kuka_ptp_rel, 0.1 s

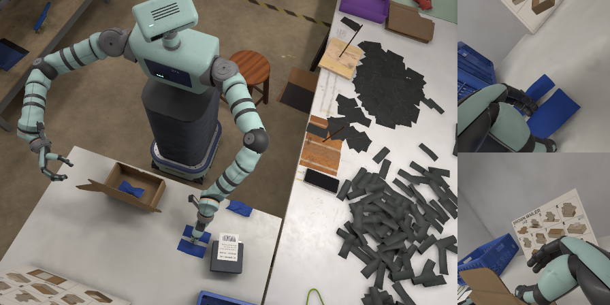R joints 53 65 -34 91 136 -35 36, 620 -180 998, -3 97 -24, 100 3 -1, 31, tips 13 17 104, 18 61 105, 4 61 105. L joints 99 62 -120 83 63 -27 82, 641 311 764, 0 0 -100, -100 0 0, 48, tips 13 -9 104, 18 -70 105, 3 -69 105. Torso joints 175. Base. Camera 819 379 1992, -42 -4 -91, -30 95 10

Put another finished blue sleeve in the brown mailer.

L: GRIP(40.0)
L: SET_thumb({thumb_x 0.1, thumb_y -1.5, thumb_z 0.0})
L: SET_index({index_x 0.0, index_y 2.3, index_z 0.0})
L: SET_middle({middle_x 0.0, middle_y 2.2, middle_z 0.1})
